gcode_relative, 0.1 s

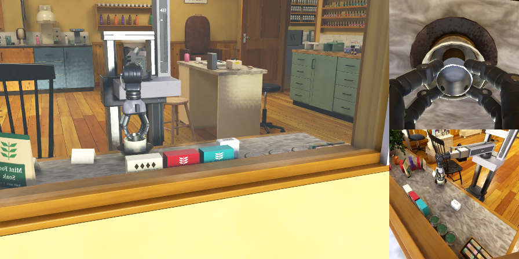R 691 -167 108, 0 0 -100, -12 99 0, 24, tips 19 -20 146, 18 20 146, -18 21 146, -18 -21 146. Camera 2178 -479 537, -90 35 -26, 36 93 0

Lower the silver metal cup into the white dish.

G91 G1 X0.0 Y0.0 Z0.0 A0.0 B0.0 C0.0 S9.1
